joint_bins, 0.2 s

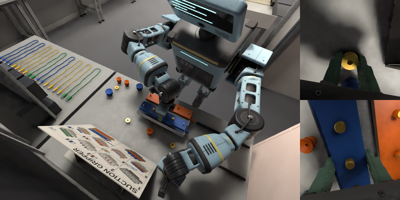R joints 133 3 -101 85 105 -82 157, 480 53 94, 0 0 -100, -98 -21 0, 52. L joints 119 23 -100 50 -83 83 -155, 672 242 14, -1 0 -100, -4 -100 0, 26. Torso joints 380. Base. Camera 807 221 729, -45 -36 -82, -66 75 3

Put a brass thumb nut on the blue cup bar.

130 128 126 128 130 130 127 97 129 128 128 128 128 129 128 37 127 128 128 128
